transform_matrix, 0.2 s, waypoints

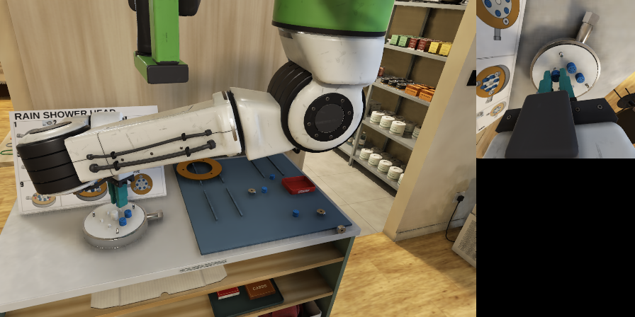R 775 248 923, 0 0 -100, -88 -48 0, 17. Base. Camera -5 287 1463, 78 -41 -47, -43 -90 7
matrix: 0.483 -0.875 -0.004 0.775 -0.875 -0.483 -0.002 0.248 0.000 0.004 -1.000 0.923; gripper: 0.017
base: 0.000 0.000 0.000

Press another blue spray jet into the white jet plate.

matrix: 0.484 -0.875 -0.003 0.776 -0.875 -0.484 -0.003 0.248 0.001 0.004 -1.000 0.917; gripper: 0.009
